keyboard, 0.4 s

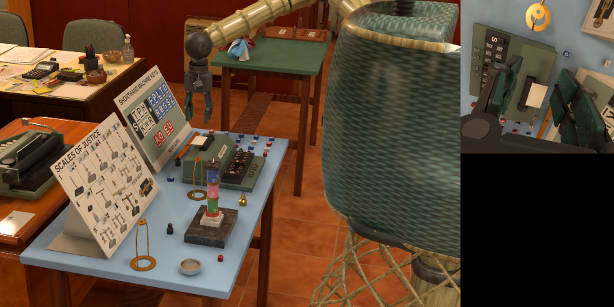R -84 745 1886, 1 100 0, -97 1 24, 49. Base. Camera 997, 1 42 91, 100 -3 0

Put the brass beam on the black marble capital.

> a18 f4 w95
